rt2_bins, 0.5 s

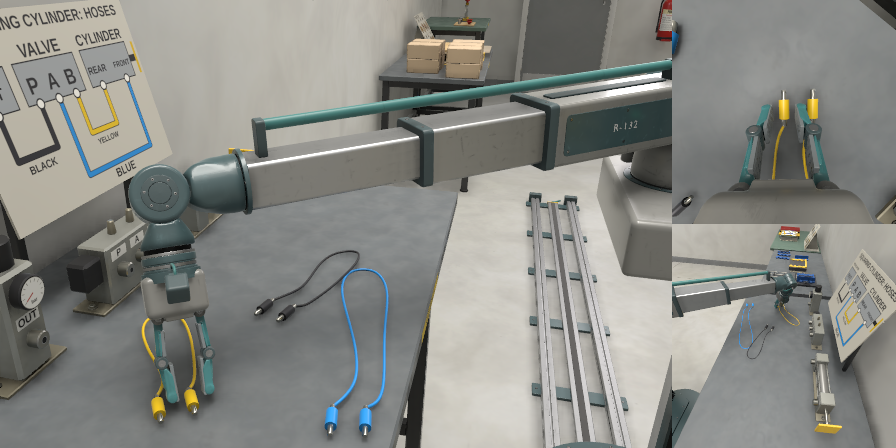R 673 576 24, -26 34 -90, 80 60 0, 29. Camera 347 1111 490, 24 -89 -39, -97 -26 0

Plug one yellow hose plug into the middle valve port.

0 127 129 125 128 128 128 206
